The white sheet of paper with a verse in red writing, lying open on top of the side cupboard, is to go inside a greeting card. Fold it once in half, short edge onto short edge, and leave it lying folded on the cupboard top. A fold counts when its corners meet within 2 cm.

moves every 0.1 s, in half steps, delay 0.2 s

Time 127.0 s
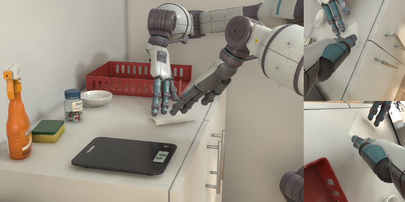C517 R497610615465591521514527405036t573628592i537678617m506690625e541568733 L536606543496594467570479432035t572372592i538323620m506311626e626571458

Ri500497506m501498501 L487522494
Ri500497505m502498502 L503520486
Ri500498502 L510516479
Ri500499502 L512510478
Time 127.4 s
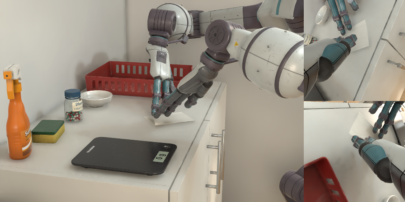C517 R497610615465591521514527405036t573628592i538679617m506691625e541568733 L527609543496594467570479432035t572372592i538323620m506310626e621572461

Ri500499502m501497503 L508506480
L508508483
Ri500499500 L506514487
Ri500500499 L503514491
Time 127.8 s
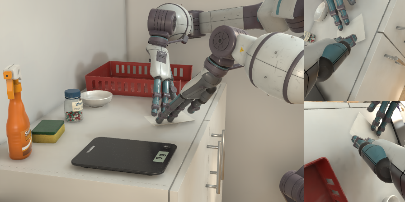C517 R497610615465591521514527405036t573628592i538678619m506690625e541568733 L529612539496594467570479432035t572372592i538323620m506310625e625574459

Ri500499501 L501510494
L501498494m500501501
L503482493m500502502
R498506501 L503470491499500498500i499501501
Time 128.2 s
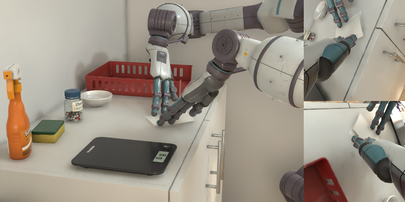C517 R497610615465591521514527405035t573628592i538678618m506689625e541568733 L530613537495594468570480431036t572372592i538322618m506309624e628575458

Rm501499502 L504464488502500499500
R499504503i500498502m501497504 L505472489503500501500
Rm502498503 L503486493
Li501500500m500499499
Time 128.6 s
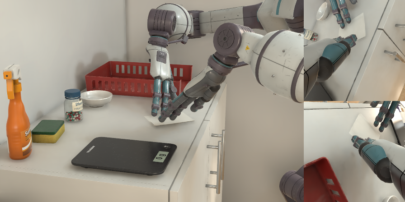C517 R497610615465592520514526405035t573628592i537678619m506689626e541568733 L531608535495595468570480431034t572372592i537323620m506311626e629572457

Rm502499502
R498504501 L498500501
Rm501499501
hold
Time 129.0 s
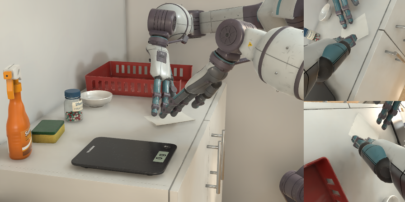C517 R497610615465592520514526405035t573628592i537677620m506689626e541567734 L531606535495595468570481431035t572372592i538323620m506310626e630572456

Ri501500501
R500498500 L502494492504500502500
R500490500 L505486482511500505500
R497472499i501500500 L512486468520500508500
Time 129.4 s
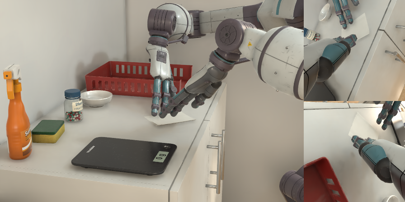C517 R497610615465592520514527405035t573628592i537677620m506690626e541568733 L531606535495595468570481431035t572372592i538323620m506310625e630572456

R494454502i500500499m499500500 L519492456527500511500e587514468
R487442506m499501499 L523502448531500513500
R482440509 L524510446532500515500
R479444512 L520514455529500512500
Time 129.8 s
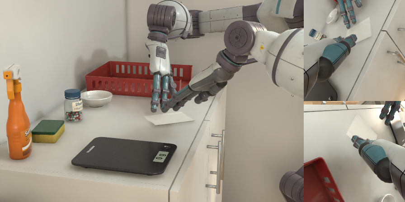C517 R496605615465591522514528405034t573628592i538677620m507689627e540567732 L533604530490597480570493429035t572372592i538323620m506310625e641573452

R477446513 L514514464523500509500
R477454513 L509508477513500506500
R481464511 L505506489507498503500
R490480507
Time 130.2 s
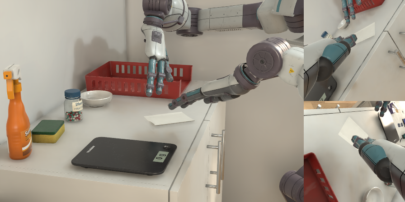C517 R492593617465591522514528405035t573628592i538677620m506690626e539565731 L537606522481598500570513430035t572372592i538323620m506310625e660578448

R495492503 L498502501500500500500
hold
R500500500
L500500500
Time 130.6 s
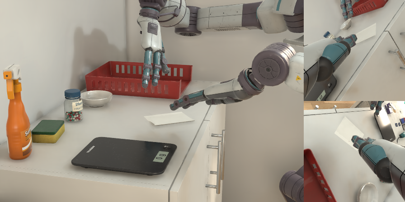C517 R490588619465591522514528405035t573628592i538677620m506690626e538564730 L537606520480598503570516431035t572372592i538323620m506310625e663579448

hold
hold
hold
hold
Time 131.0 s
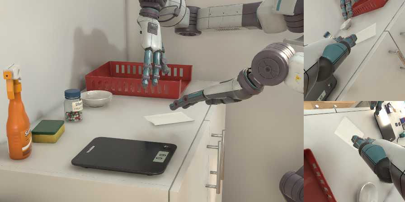C517 R490588619465591522514528405035t573628592i538677620m506690626e538564730 L537606520480598502570516431035t572372592i538323620m506310625e662579448

hold
hold
hold
hold
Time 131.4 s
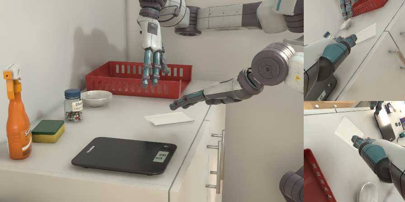C517 R490588619465591522514528405035t573628592i538677620m506690626e538564730 L537606520480598502570516431035t572372592i538323620m506310625e662579448

done
